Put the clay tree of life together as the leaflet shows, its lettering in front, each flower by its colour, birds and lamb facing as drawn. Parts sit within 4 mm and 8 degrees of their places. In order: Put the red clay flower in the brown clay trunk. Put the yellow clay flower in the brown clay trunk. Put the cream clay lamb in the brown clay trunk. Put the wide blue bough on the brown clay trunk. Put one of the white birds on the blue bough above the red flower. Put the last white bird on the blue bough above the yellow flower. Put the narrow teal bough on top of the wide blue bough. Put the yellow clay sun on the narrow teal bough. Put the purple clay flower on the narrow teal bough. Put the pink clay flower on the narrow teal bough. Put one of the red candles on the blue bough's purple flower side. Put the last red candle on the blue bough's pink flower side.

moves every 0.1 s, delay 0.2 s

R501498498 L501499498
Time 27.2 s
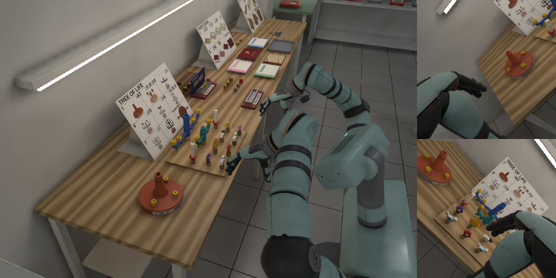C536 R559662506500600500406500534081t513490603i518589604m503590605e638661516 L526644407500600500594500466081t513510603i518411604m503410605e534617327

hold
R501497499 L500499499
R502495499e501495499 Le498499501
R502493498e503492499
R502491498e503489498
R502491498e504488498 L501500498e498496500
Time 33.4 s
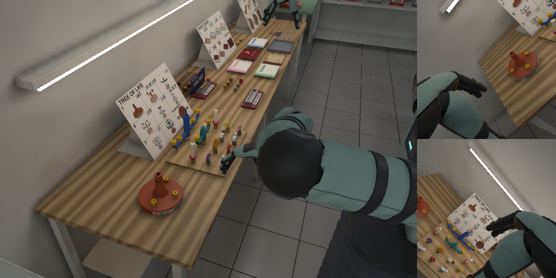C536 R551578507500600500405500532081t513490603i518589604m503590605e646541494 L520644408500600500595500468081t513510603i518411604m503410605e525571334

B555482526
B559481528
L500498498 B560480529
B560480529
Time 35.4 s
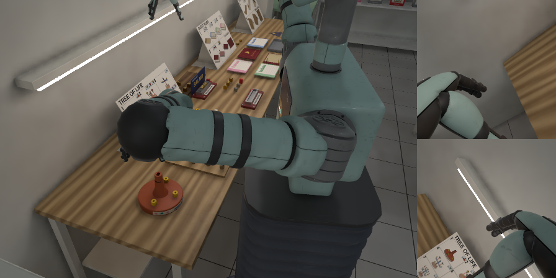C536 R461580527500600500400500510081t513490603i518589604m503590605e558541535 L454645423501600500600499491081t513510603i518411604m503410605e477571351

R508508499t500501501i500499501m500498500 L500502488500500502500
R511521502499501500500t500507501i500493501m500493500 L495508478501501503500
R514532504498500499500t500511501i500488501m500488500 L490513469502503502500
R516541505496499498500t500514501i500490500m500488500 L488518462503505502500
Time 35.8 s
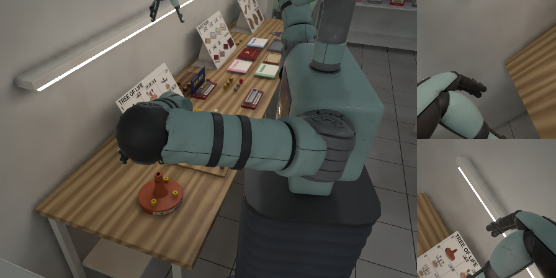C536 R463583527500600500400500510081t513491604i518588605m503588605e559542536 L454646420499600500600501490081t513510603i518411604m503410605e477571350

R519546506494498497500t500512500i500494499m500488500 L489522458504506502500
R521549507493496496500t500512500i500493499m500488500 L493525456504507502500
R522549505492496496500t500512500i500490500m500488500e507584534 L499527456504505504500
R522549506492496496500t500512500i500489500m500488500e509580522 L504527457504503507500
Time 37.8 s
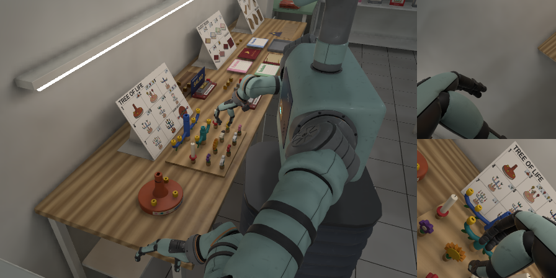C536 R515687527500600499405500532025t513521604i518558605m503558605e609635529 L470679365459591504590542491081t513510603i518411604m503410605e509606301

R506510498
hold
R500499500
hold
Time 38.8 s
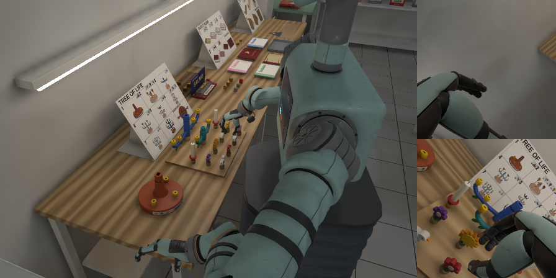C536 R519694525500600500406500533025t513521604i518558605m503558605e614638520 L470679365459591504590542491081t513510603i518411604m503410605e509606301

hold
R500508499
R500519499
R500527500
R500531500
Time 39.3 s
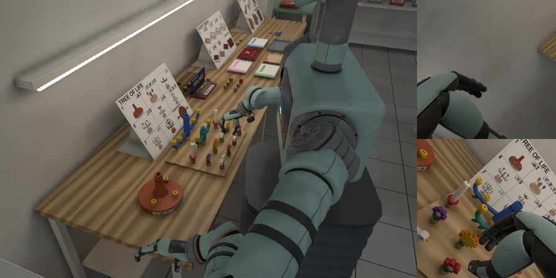C536 R519696525500600500406500533025t513521604i518558605m503558605e614639520 L470679365459591504590542491081t513510603i518411604m503410605e509606300

R500529500
R500525500
R500518500
R500511500500501500500
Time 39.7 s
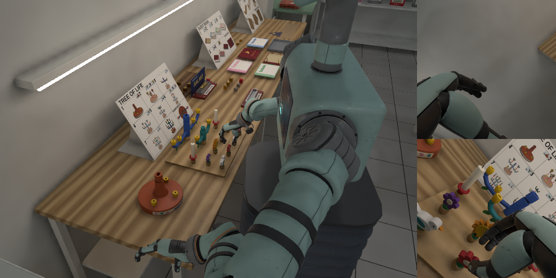C536 R519709525500600500406500533025t513521604i518558605m503558605e611644516 L470679365459591504590542491081t513510603i518411604m503410605e509606300

R500505500
R500500500500500500500
hold
hold
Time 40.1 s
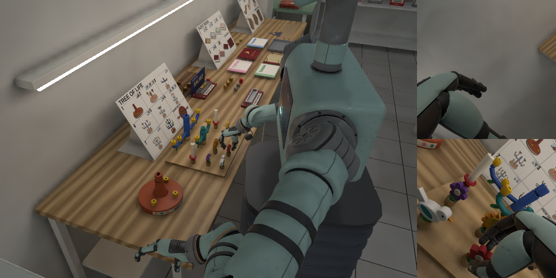C536 R519715525500600500406500534025t513521604i518558605m503558605e610646514 L470679365459591504590542491081t513510603i518411604m503410605e509606300

Rt500502500i500498500m500498500
Rt500505500i500495500m500496500
hold
Rt500504500i500495500m500496500
Rt500504500i500495500m500496500
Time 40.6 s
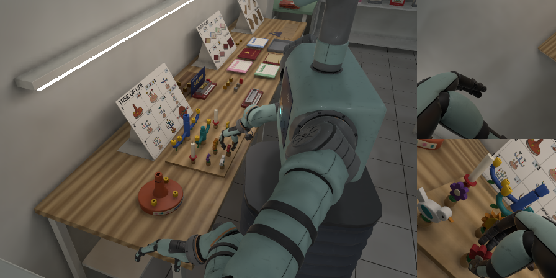C536 R519715525500600500406500534022t513522604i518556605m504557605e610646515 L470679365459591504590542491081t513510603i518411604m503410605e509606300

Ri500495500m500496500
Rt500504500i500495500m500496500
Rt500504500m500496500
Rt500499500i500500499m500496500
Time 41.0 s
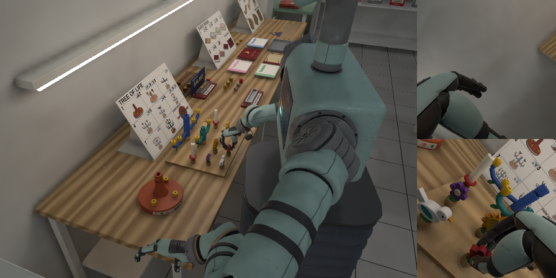C536 R519715525500600500406500534011t513527604i518550605m504552605e610646515 L470679365459591504590542491081t513510603i518411604m503410605e509606300

Rt500504499i500497499m500500499
R501500500t501509497i500493498m500499499
Rt501515495i499491497m500498499
R500499500i499490496
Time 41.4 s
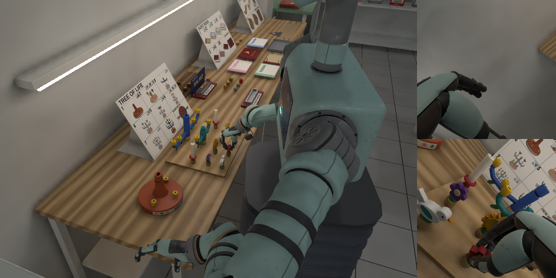C536 R519715525500600500406500534010t513527605i518549605m503549605e610646515 L470679365459591504590542491081t513510603i518411604m503410605e509606300

R500496500m500496498
R500493500
R500491501t502513496
R500488500
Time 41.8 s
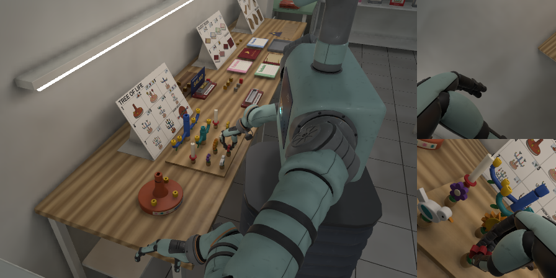C536 R519714525500600500406500534008t512529604i517548605m503550605e610646515 L470679365459591504590542491081t513510603i518411604m503410605e509606300

R500486500
R500487500
R500492500
hold
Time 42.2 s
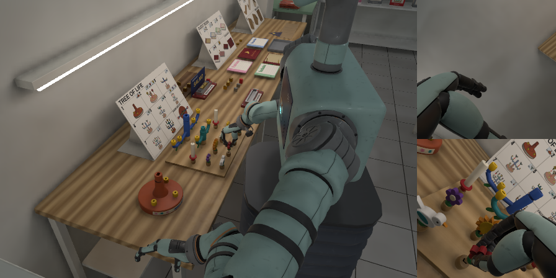C536 R519710525500600500406500534007t512529604i517548605m503549604e611644516 L470679365459591504590542491081t513510603i518411604m503410605e509606300

hold
R497489499
R492477498499499499500
R486468496497498497500
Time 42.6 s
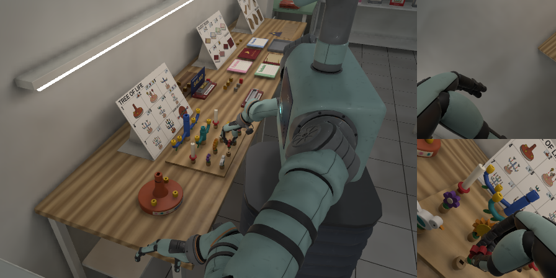C536 R519708525500600500406500534007t512529604i517548605m503549604e612644516 L470679365459591504590542491081t513510603i518411604m503410605e509606300

R480463492494498495500
R473464487492497493500
R466468482490496491500
R462474478490497491500
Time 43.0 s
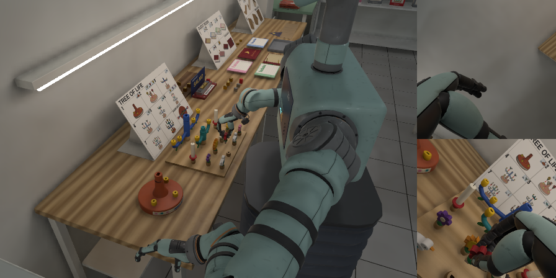C536 R513695522504600496405505532007t512529604i517548605m503549604e607642523 L470679365458591504590542491081t513510603i518411604m503410605e509606300

R460480475491497492500
R459486472493497494500
R459491471495498496500
R460496470499499500500
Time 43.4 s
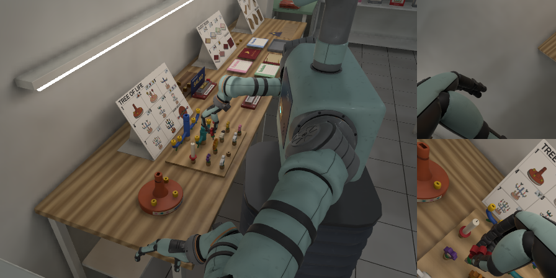C536 R498685512517597483406521525007t512529604i517548605m503549604e583645535 L469679365459591504590542491081t513510603i518411604m503410605e509606300

R461500468502499504500
R463506468506500507500
R465513468508501509500
R468520469509501510500
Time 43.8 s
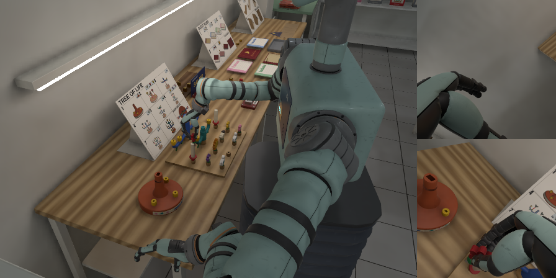C536 R480683499519596481405523523007t512529604i517548605m503549604e560650532 L469679365459591504591542491081t513510603i518411604m503410605e509606300

R470524472509501510500
R475526476507501508500
R480527480505500506500
R485522486503500504500
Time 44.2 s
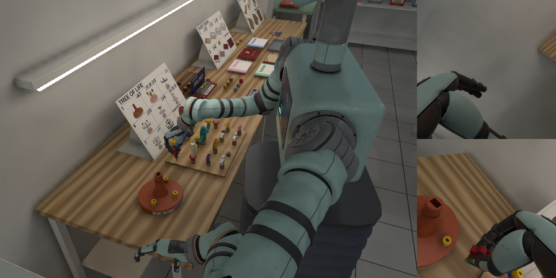C536 R465692486507600494404508526007t512529604i517548605m503549604e548658519 L469679365459591504591542491081t513510603i518411604m503410605e509606300

R490516491
R496508495
R500502499
hold
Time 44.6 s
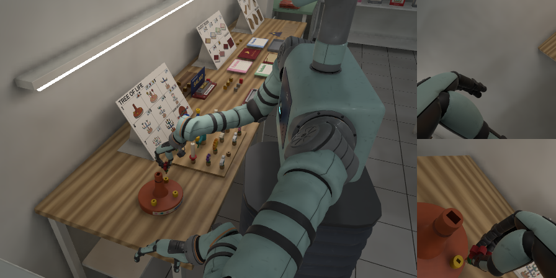C536 R457702479502600499404502527007t512529604i517548605m503549604e543660512 L469679365459591504591542491081t513510603i518411604m503410605e509606300

R502499501
hold
hold
hold
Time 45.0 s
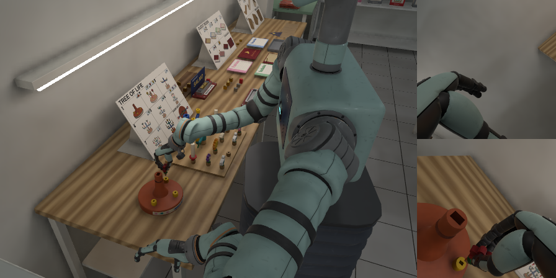C536 R457703478501600499404502527007t512529604i517548605m503549604e543660512 L469679365459591504591542491081t513510603i518411604m503410605e509605300

R502498501
hold
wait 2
R500504501
R499508501
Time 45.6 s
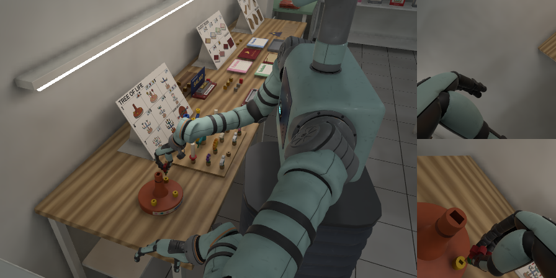C536 R457703479501600499404502527007t512529604i517548605m503549604e543660512 L469679365459591504591542491081t513510603i518411604m503410605e509605300

R499507500500501500500
R500505500
R501504500
R501503501
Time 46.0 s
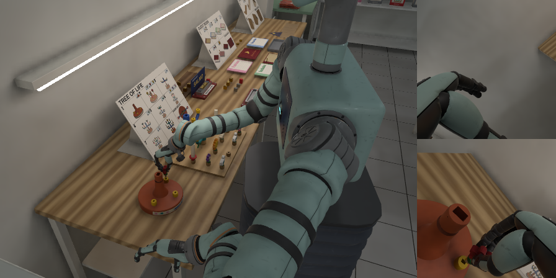C536 R456706479502600499404502527007t512529604i517548605m503549604e543660511 L469679365459591504591542491081t513510603i518411604m503410605e509606300

R501503501
R501503501
hold
hold
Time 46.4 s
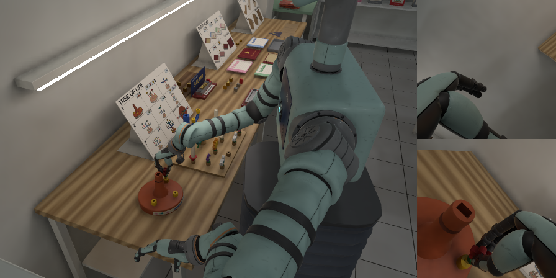C536 R456708479502600499404502528007t512529604i517548605m503549604e543660511 L469679365459591504591542491081t513510603i518411604m503410605e509605300

hold
R501502500
R501505500
R501505500
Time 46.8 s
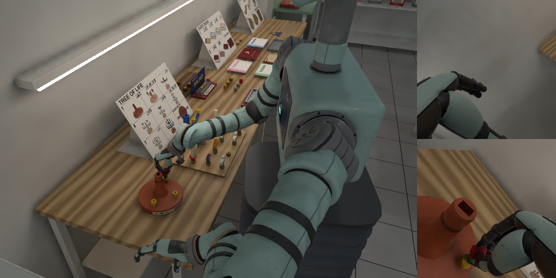C536 R456709479502600499404502528007t512529604i517548605m503549604e543660511 L469679365459591504591542491081t513510603i518411604m503410605e509606300

R501503500
R501501501
hold
Rt502514495i500491497m500497499
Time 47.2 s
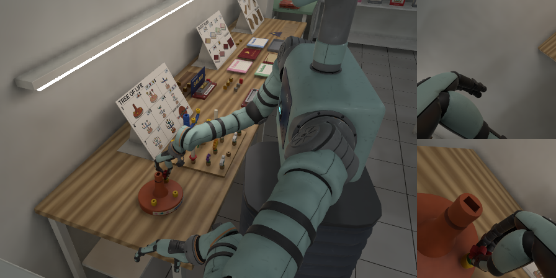C536 R456711479502600499404502528007t512529604i517548605m503549604e543661510 L469679365459591504591542491081t513510603i518411604m503410605e509605300

hold
Rt502511497i500494498m500498500
Rt501503499i499498499m500499500
Rt500499500i499500500m500500499
Rt500499500i499501500m500501500
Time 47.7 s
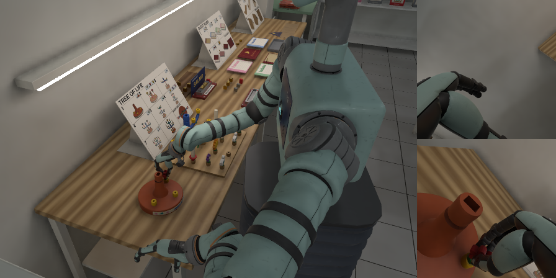C536 R456711479501600499404502528007t513529604i518548605m503550605e543661510 L469679365459591504591542491081t513510603i518411604m503410605e509606300

Rt500498500i500502500m500502500
Rt500498500i500503500m500503500
Rt500494500i500507500m500506500
Rt500494500i500508500m500506500
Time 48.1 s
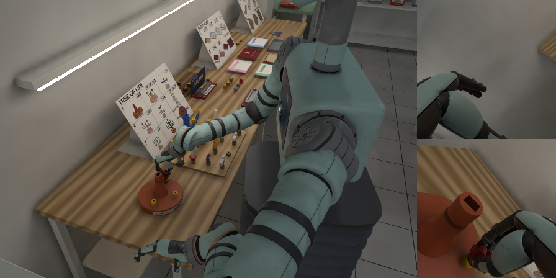C536 R456711479502600499404502528011t513526605i517550605m503551605e543661510 L469679365459591504591542491081t513510603i518411604m503410605e509606300

Rm500505501
hold
hold
R501499500
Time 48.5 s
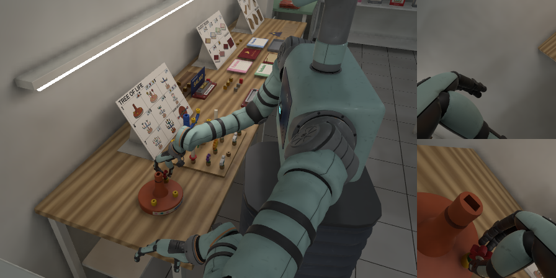C536 R456712479502600499404502528024t512521605i517558605m503557605e543661510 L469679365459591504591542491081t513510603i518411604m503410605e509605300

R501498500
R501495500
R501491500e498498504
R501487501
R502483502
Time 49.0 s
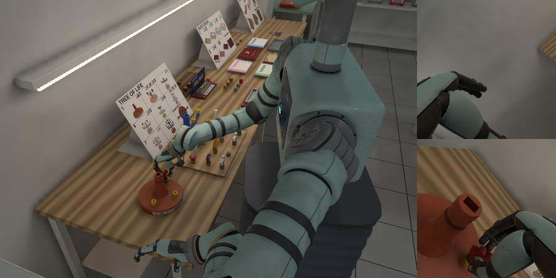C536 R456711479502600499404502528026t512520604i517559605m503558605e543661510 L469679365459591504591542491081t513510603i518411604m503410605e509606300

R508479508
R514476516
R519470524500501500500
R523467530500501499500
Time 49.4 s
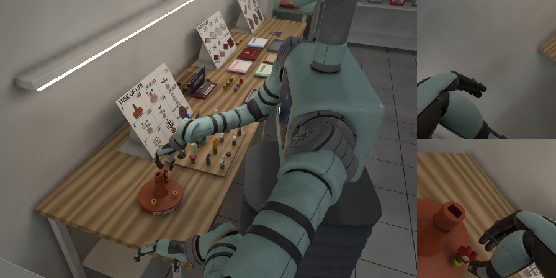C536 R458703481501600499404502528026t512520604i517559605m503558605e544660513 L469679365459591504591542491081t513510603i518411604m503410605e509606300

R525467533
R525468534499501498500e521485527
R525471536499502498500e522482528
R525473538
